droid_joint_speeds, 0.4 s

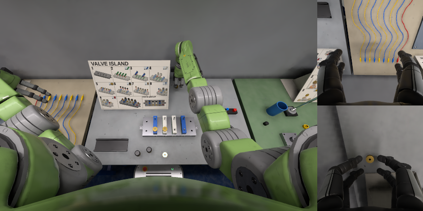R joints -7 30 42 18 145 110 -28, 637 -123 57, -1 0 -100, -100 0 1, 34, tips 19 -25 146, 18 25 146, -18 25 147, -18 -24 147. L joints 50 14 82 21 70 -159 -70, 402 576 251, 0 0 -100, 0 100 0, 126, tips 18 74 147, 18 -74 147, -18 -74 147, -18 74 147. Torso joints 771. Base. Head 0 62. Camera 99 2 749, 47 0 -88, 0 -100 0

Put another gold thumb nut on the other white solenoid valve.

[0.00, 0.02, -0.04, 0.00, 0.01, -0.03, 0.01, 0.73, 0.000, 0.000, 0.000, 0.000, 0.000, 0.000, 0.000, 0.000, 0.000, 0.000, 0.000, 0.000, 0.00, 0.00, -0.01, 0.01, 0.00, 0.00, 0.00, 0.00, 0.000, 0.000, 0.000, 0.000, 0.000, 0.000, 0.000, 0.000, 0.000, 0.000, 0.000, 0.000, 0.002, 0.000, 0.000, 0.000, 0.00, 0.00]
